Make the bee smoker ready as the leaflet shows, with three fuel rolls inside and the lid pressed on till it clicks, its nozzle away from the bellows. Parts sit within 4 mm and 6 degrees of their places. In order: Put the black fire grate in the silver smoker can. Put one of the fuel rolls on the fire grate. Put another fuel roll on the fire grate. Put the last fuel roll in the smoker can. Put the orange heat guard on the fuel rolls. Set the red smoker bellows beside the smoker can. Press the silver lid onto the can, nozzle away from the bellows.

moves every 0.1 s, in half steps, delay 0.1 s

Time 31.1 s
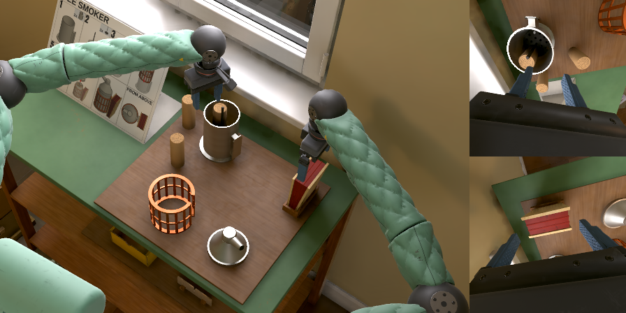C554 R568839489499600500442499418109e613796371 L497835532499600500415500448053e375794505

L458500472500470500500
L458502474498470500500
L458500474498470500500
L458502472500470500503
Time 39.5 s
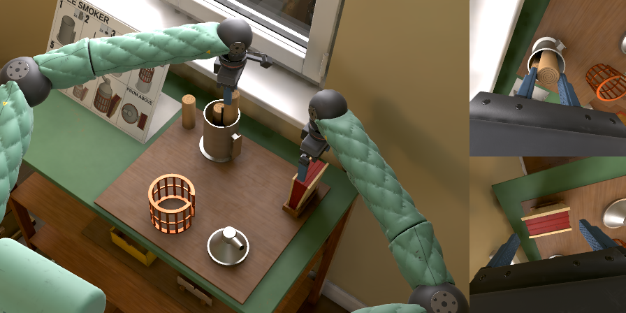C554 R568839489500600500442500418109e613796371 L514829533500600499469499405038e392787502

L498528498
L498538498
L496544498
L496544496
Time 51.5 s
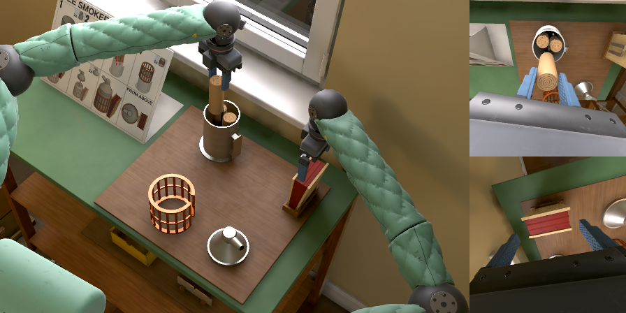C554 R568839489500600500442500418109e613796371 L506814531501600500567499426038e384776499

L494508498
L494514498
L494522496
L496528496
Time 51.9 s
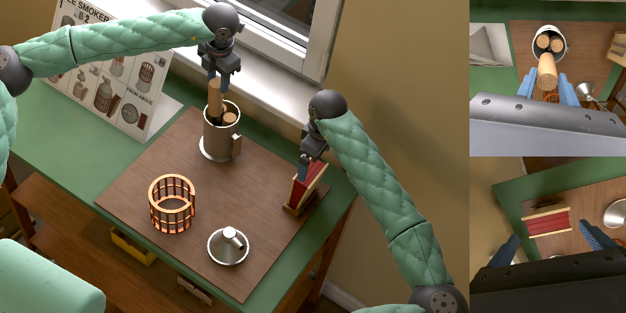C554 R568839489500600500442500418109e613796371 L506817531501600500567499426038e383777500

L498530496
L500530498
L500532498
L498530498
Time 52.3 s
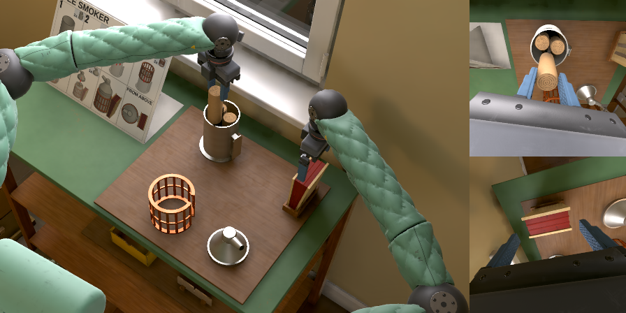C554 R568839489500600500442500418109e613796371 L506824531501600500567499426038e382781501

L496520498e512514502
L494510498
L496502498
hold
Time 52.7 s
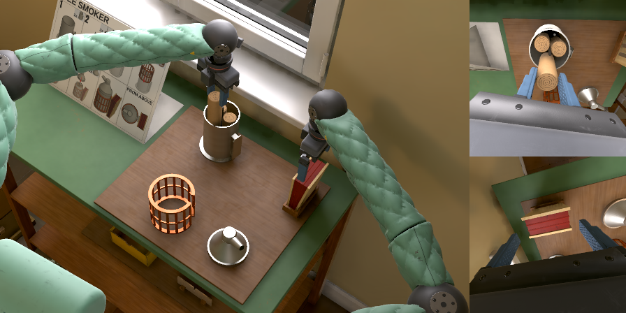C554 R568839489500600500442499418109e613797371 L506829531501600500567499426038e382782501

hold
hold
L496500498
L496506498
L498514500
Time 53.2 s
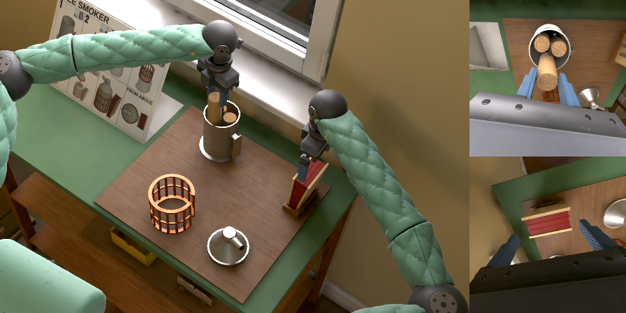C554 R568839489500600500442499418109e613797371 L506830531501600500567499426038e382783502

L498524502
L498536500
L498546498
L496546498
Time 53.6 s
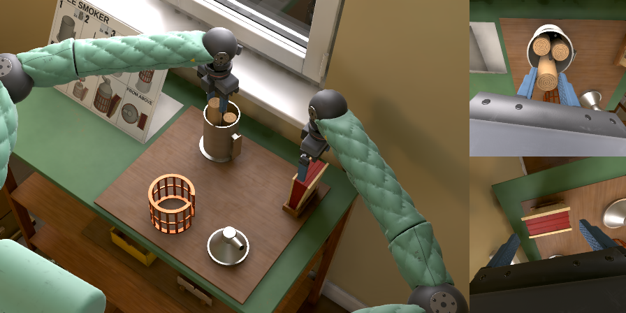C554 R568839489500600500442499418109e613797371 L506838531501600500567499426038e381787503

L494542500
L496528500
L498516498
L498506498
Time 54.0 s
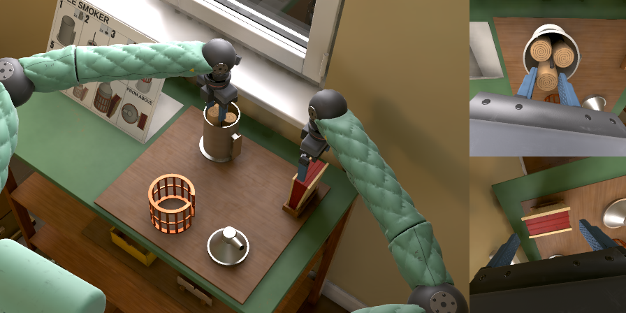C554 R568839489500600500442499418109e613797371 L506845531501600500567499426038e381790504

hold
hold
L498498498
L498502500
L498506500
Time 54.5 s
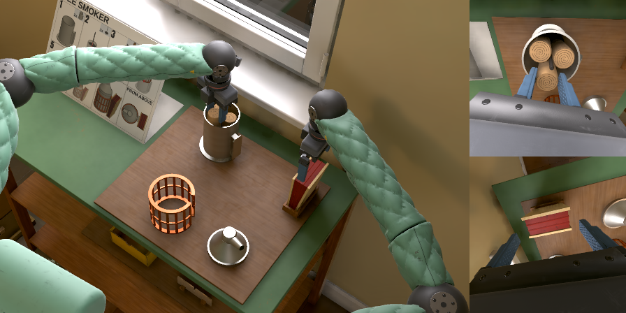C554 R568839489500600500442500418109e613797371 L506846531501600500567499426038e381791504

L498508498
L496510498
L496512498
L496514498
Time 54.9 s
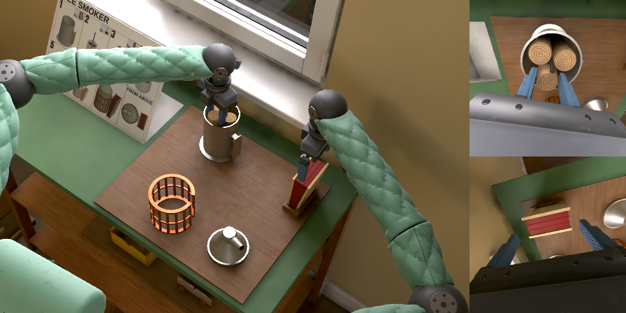C554 R568839489500600500442499418109e613797371 L506849531501600500567499426038e381792504

L498514498
L498508498
L498504498
L496500498
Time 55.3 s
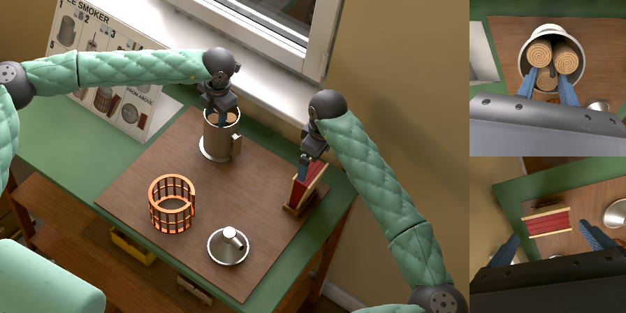C554 R568839489500600500442499418109e613797371 L506852531501600500567499426038e381794504

hold
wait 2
L498496498500500500514
L498498498500500500504
hold
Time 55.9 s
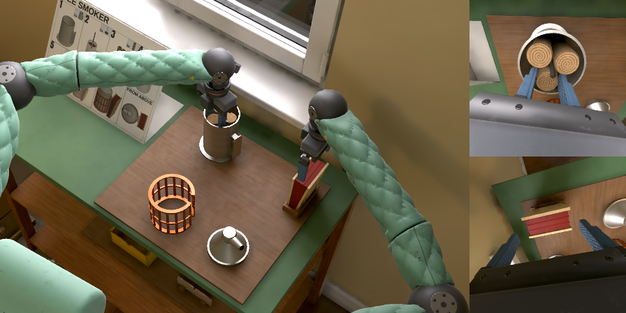C554 R568839489500600500442500418109e613797371 L505852531500600500567499426038e381794504

hold
hold
hold
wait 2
L498490498
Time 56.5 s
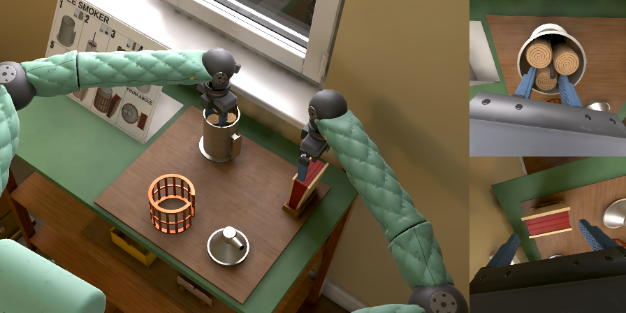C554 R568839489500600500442500418109e613797371 L505852531500600500567499426042e381794504

L498482498
L498470500
L498460500500500500503
L496452496500498500500
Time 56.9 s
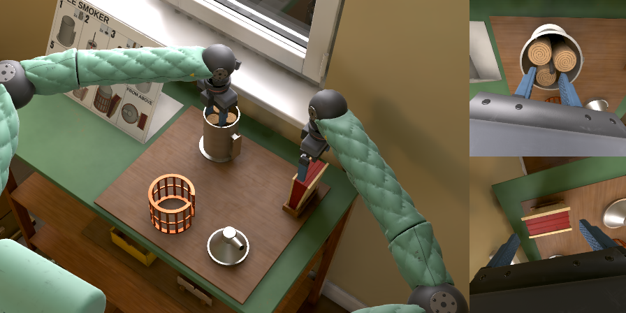C554 R568839489500600500442499418109e613797371 L506848531500600500567499426042e381793504

L494448490500498500509
L490452478502496498500
L482462464506494496509
L470480440510492492500e462484498
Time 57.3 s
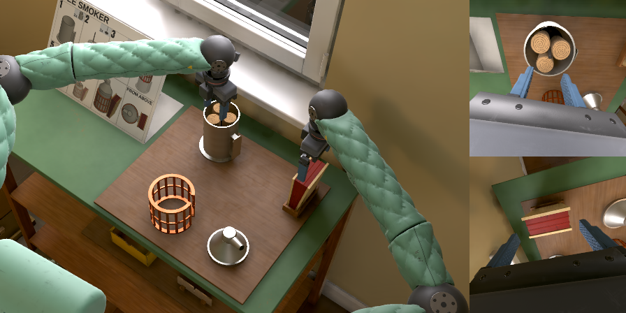C554 R568839489499600500442499418109e613797371 L504838528501600501569500428059e380788503

L462498422512490490509
L454506414512488490500
L454506414512490490510
L454506412514490488500
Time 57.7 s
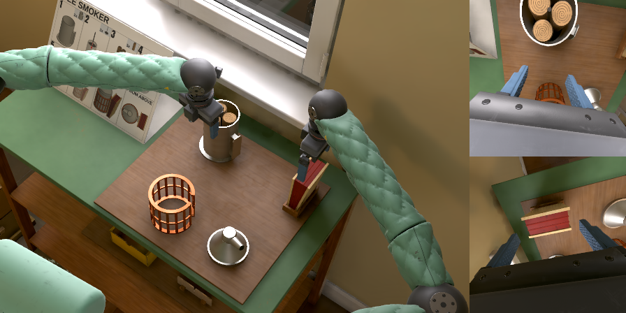C554 R568839489500600500442500418109e613797371 L496838511508599511575501433078e367784502

L454506412514488488509
L454504412512488490500e462492494
L454502412512490490509
L454504410514490488500
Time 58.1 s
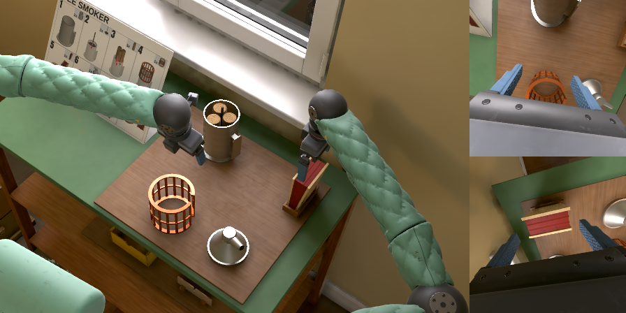C554 R568839489499600500442499418109e613797371 L486840492515596523580502440096e355781500

L456506414514488490509e478492494
L456504416512488490500
L456506418512490490504
L464514434512492492500e498498502
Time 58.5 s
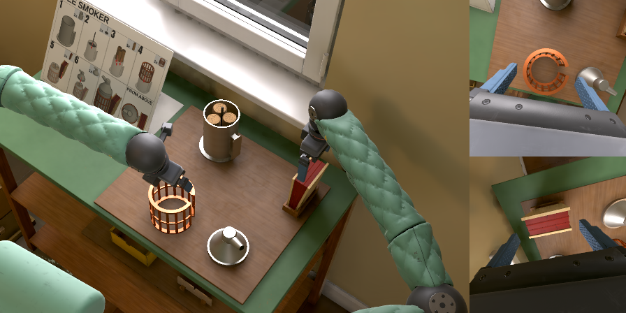C554 R568839489499600500442499418109e613797371 L477841473521592534585500447110e348778498

L472526450510494494500
L480538466506498496500
L484546476504500496500e508528510
L490548484
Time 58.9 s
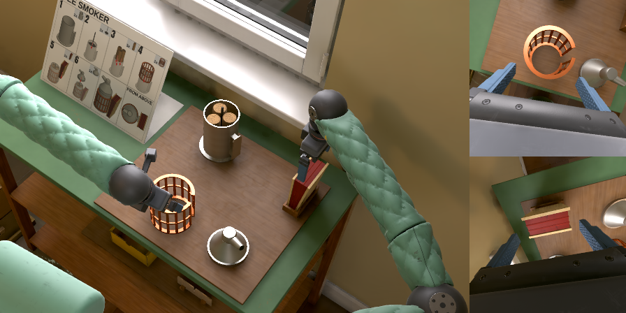C554 R568839489499600500442499418109e613797371 L472848464524588541587500450110e349778499

L494546486504500498500
L496534490
L496520494
L498506498
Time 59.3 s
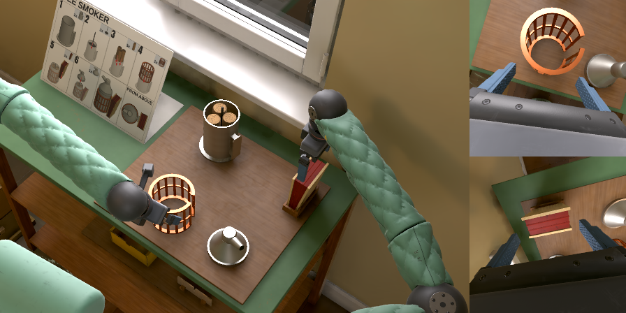C554 R568839489499600500442499418109e613797371 L471857461525587543587500450110e352783501

hold
hold
L498502502
L500506504
L502512508
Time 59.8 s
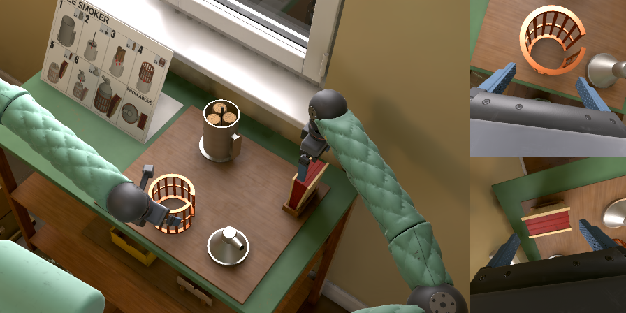C554 R568839489500600500442500418109e613797371 L471858462525587543587500450110e352784501

L504518510e504516504
L504522510
L506522510500500498500
L506522510
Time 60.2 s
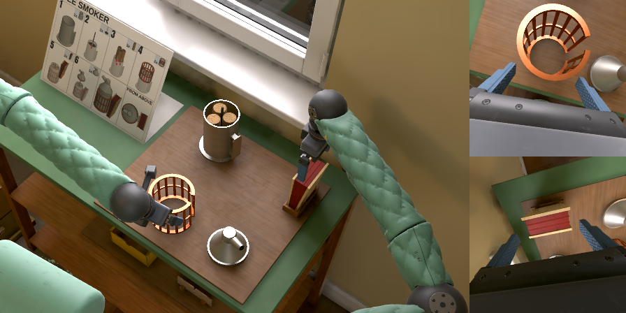C554 R568839489500600500442499418109e613797371 L472863464525587543587500450110e353788502

L504522508
L502516506
L502508504
L500500502
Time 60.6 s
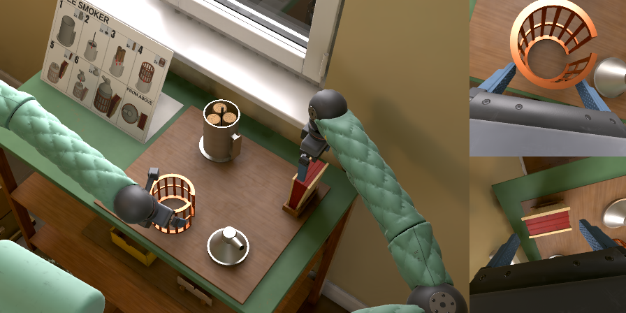C554 R568839489500600500442499418109e613797371 L474868466525587543587499450110e353791503

hold
hold
L498498498502498500497
hold
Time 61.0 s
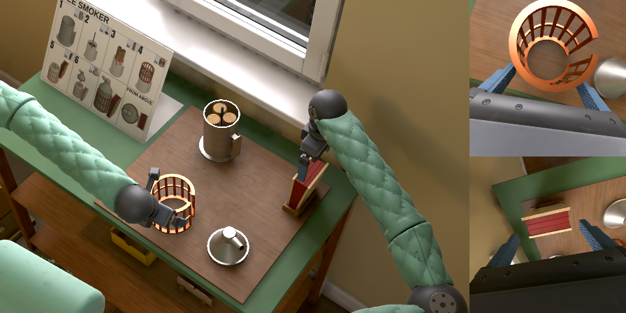C554 R568839489500600500442500418109e613797371 L474868467525586544587500451108e354791503

L498498498500500500497
L498496500500500500497
L498496500500500498497e498500500
L498498498500500498497
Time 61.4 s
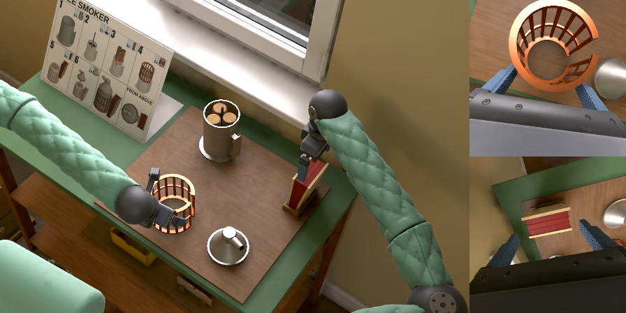C554 R568839489500600500442499418109e613797371 L474868467525586544587500451102e354791503

L498498498500500500497
L498498498500500500497
L498496500500500500497
L498498500500500500497
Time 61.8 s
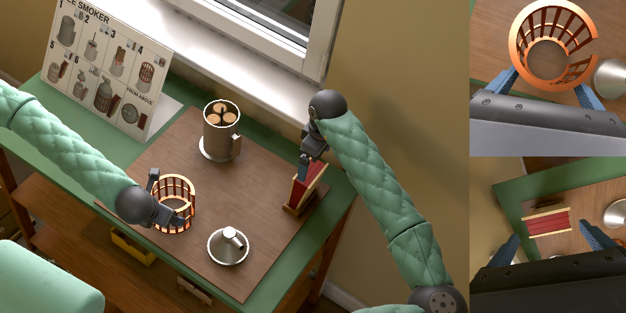C554 R568839489499600500442499418109e613797371 L474868467525586544587499451096e354791503

L498498498500500500497
L498498498500500500497
L498496498500500500497
L498496498500500500497
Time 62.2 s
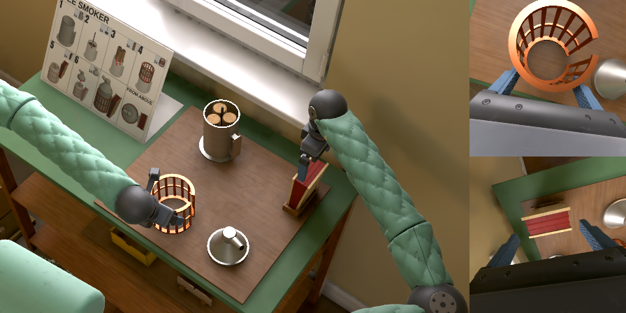C554 R568839489500600500442499418109e613797371 L474868467525586544587500451090e354791503

L498498498500500500497
L498498498500500500497
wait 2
L496498500500500500497
hold
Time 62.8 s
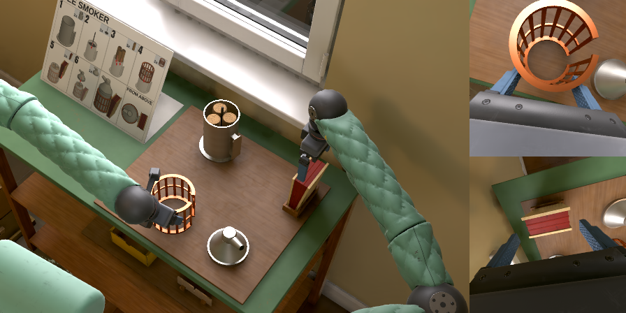C554 R568839489500600500442499418109e613797371 L474868467525586544587500451087e354791503

L498498498
hold
hold
L498498498500500500490
L498496500500500500490
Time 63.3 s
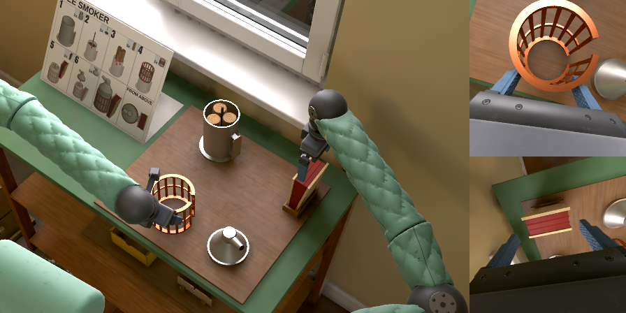C554 R568839489500600500442499418109e613797371 L474868467525587544587500451087e354791503

L498490500500500500490
L498482500
L498468502
L500456504
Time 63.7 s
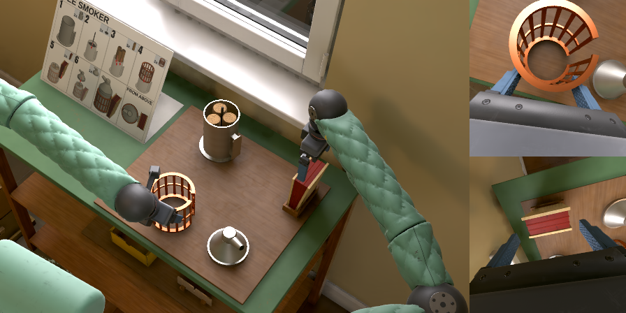C554 R568839489499600500442499418109e613797371 L474866467525587543587500451087e354790503

L500452508500504498500e486476490
L504448516502506498500
L506434526502508500500
L510424534500508500500
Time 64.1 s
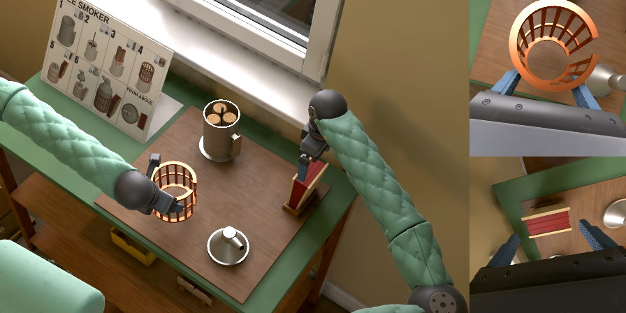C554 R568839489500600500442500418109e613797371 L475855470526586543585500448087e350784501

L512426534500510498500e476478488
L512434534500510498500
L512432532502510500500
L514432532502510500500
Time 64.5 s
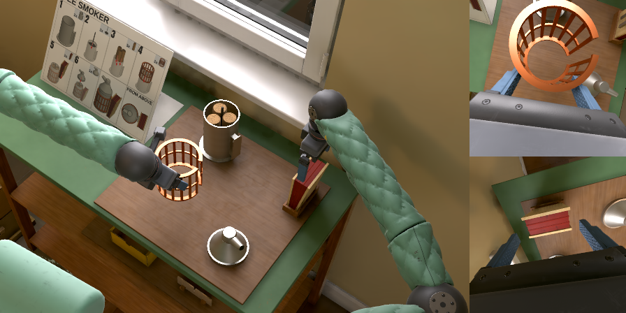C554 R568839489500600500442500418109e613797371 L478840478530587540581499442087e344778498

L516438532500510498500e494486494
L516444538500510498500
L514452546502512500500
L516460552502514500500
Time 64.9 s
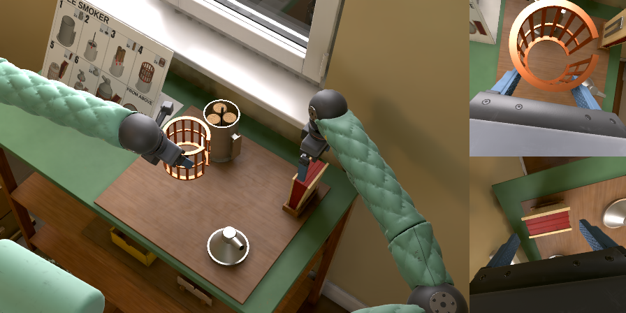C554 R568839489500600500442500418109e613797371 L482828486533586538577499436087e342773496

L520468558500518498500
L524476562500520498500e502520506
L526482562502520498500
L526486562502522500500
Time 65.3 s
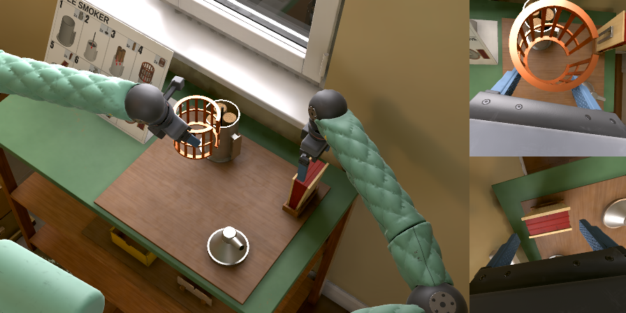C554 R568839489500600500442499418109e613797371 L487822499538587533567499425087e341775496

L526490562500522500500
L524492560502520498500
L522494558502516498500
L520494554500510498500e528516510
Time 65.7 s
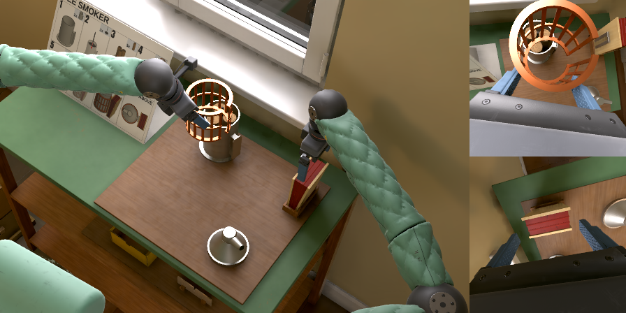C554 R568839489500600500442499418109e613797371 L493821513543586527554500416087e343780498

L520496548500506498500
L518498546502504500500
L516502544502504500500
L514502540
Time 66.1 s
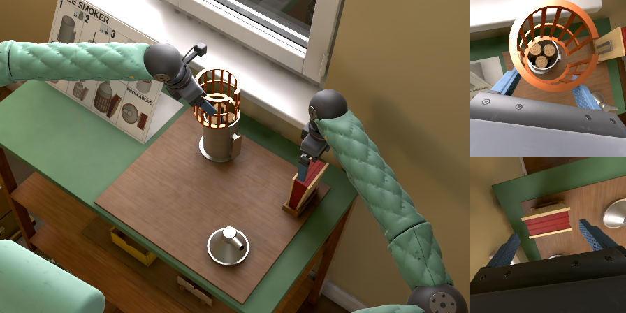C554 R568839489500600500442500418109e613797371 L498821524544587525549500413087e347782500

L510502528500502498500
L504500516
hold
L498496500502502500500
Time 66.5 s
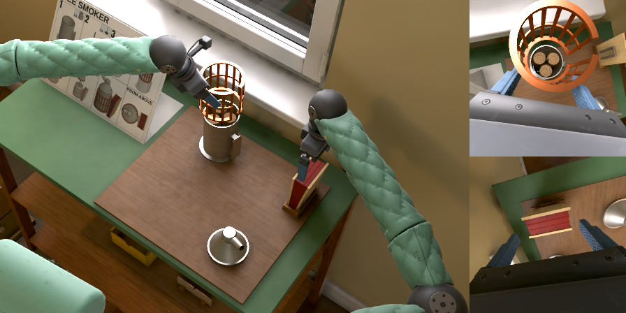C554 R568839489500600500442499418109e613797371 L500822530545586524548499412087e350785501

hold
L498496498
hold
L498498498
L500502498
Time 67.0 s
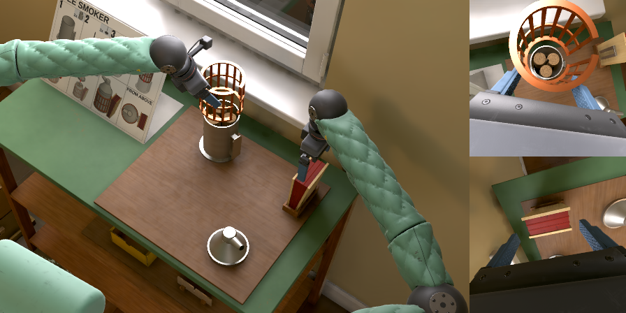C554 R568839489499600500442499418109e613797371 L500822530544586524547500412087e350785501

L502506496498500500500
L502510496
L500514498
L500514498
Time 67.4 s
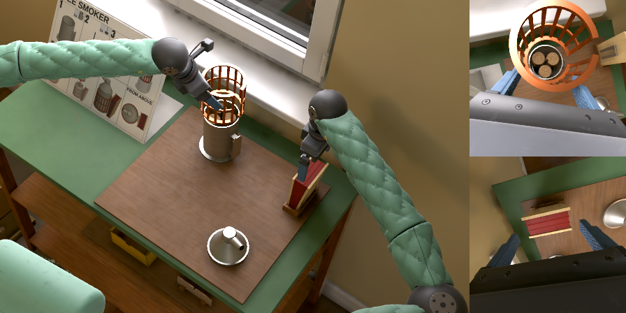C554 R568839489500600500442499418109e613797371 L501824530544587523547499412087e351786501

L498510498
L498508500500502500500
L498508500
L500508500
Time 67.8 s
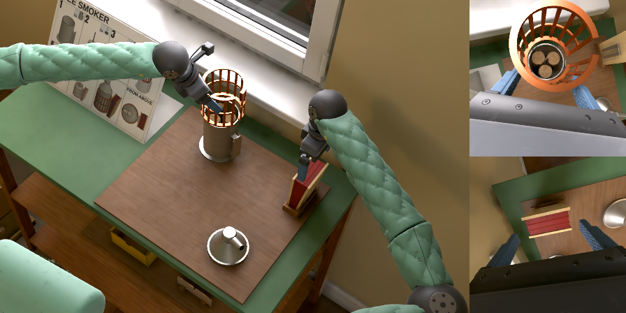C554 R568839489500600500442500418109e613797371 L502827530544587522547499411087e351787502

L498506500
hold
hold
L498496498
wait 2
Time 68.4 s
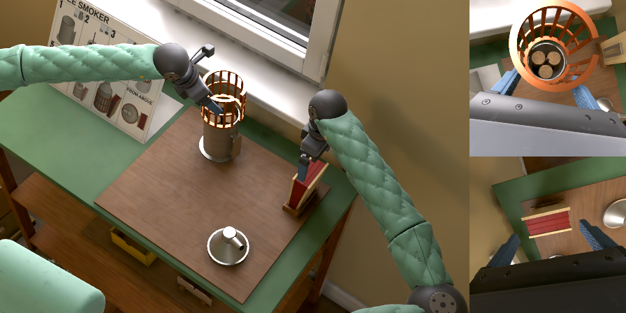C554 R568839489500600500442500418109e613797371 L502829530544587522547499411087e352788502

L496498498
L494500498
L494500496
L494498496
hold
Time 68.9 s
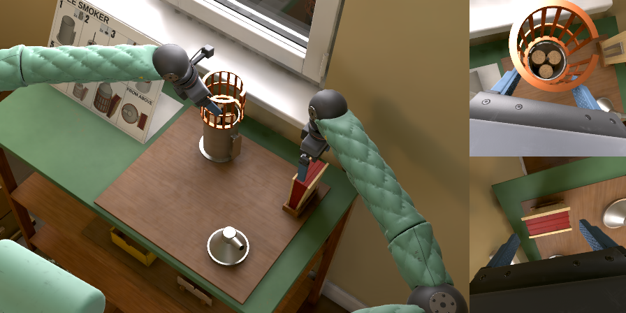C554 R568839489500600500442499418109e613797371 L501830530544587522547499411087e351789502

hold
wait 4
L496498500
hold
hold
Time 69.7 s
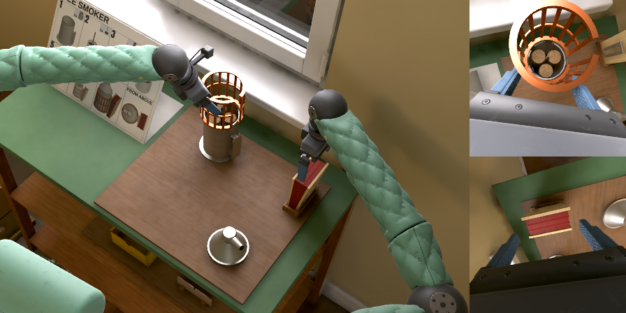C554 R568839489500600500442499418109e613797371 L501830530544587522547499411087e351789502

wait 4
L498498500
L498502500
L496504498
L496502498e508504502
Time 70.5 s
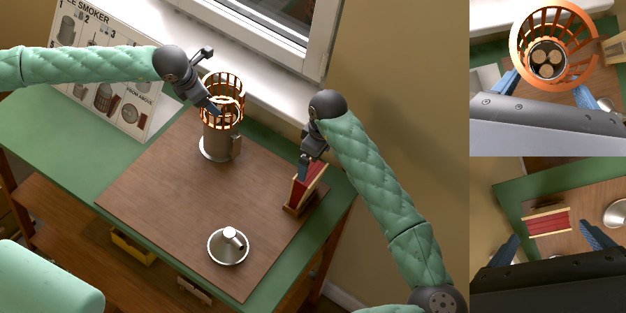C554 R568839489500600500442500418109e613797371 L501831530544587522547499411087e351789502

L498500498
hold
hold
hold
L498500500
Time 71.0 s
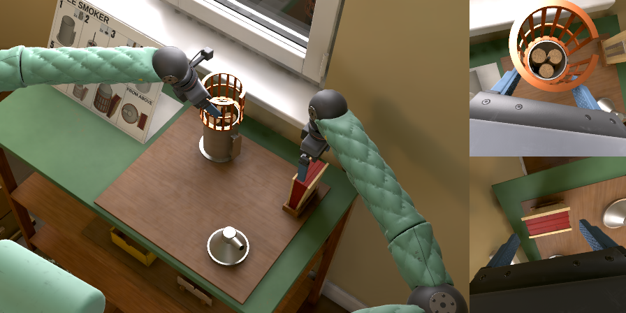C554 R568839489500600500442500418109e613797371 L501832530544587522547499411087e351789502

L498504500
L496510498
L496516496
L498518496
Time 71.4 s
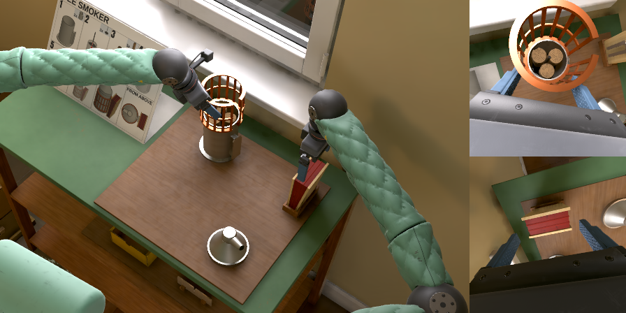C554 R568839489500600500442499418109e613797371 L501834530544587523547499412087e351789502

L498520498
L498520498
L496520498
L496520498
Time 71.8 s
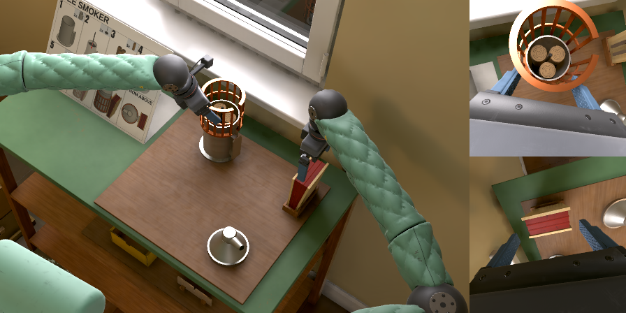C554 R568839489500600500442499418109e613797371 L501839530544587523547499411087e351792503

L496520498
L498512498
L496506498
hold
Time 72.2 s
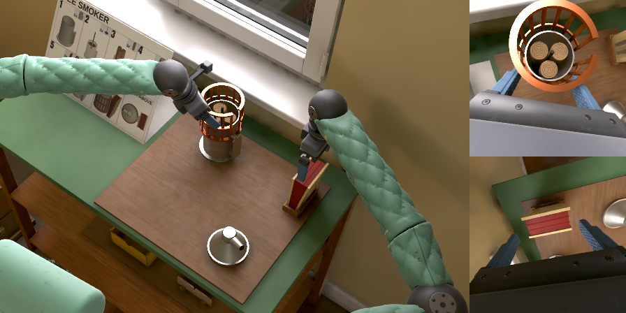C554 R568839489500600500442499418109e613797371 L501843530544587522547499411087e350794503

hold
hold
L498498498
L498502498
L500510500
